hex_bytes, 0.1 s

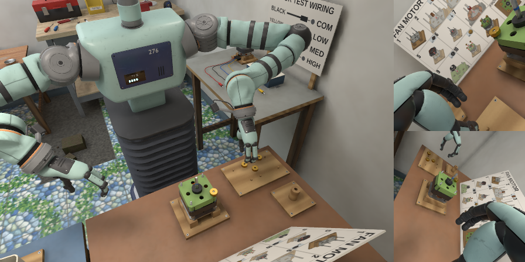R -274 452 324, 0 100 0, 100 0 -8, 65, tips 12 1 104, 20 78 105, 5 79 105. L 119 533 492, 0 100 0, -29 0 96, 31, tips 13 -17 104, 20 -61 105, 5 -61 105. Base. Camera 664, -3 66 75, 100 5 0

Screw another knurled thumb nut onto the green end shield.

80080080080080080032280080080080080080080080080071C87E8A07FC8007439CA800800800800800800800800800800800800
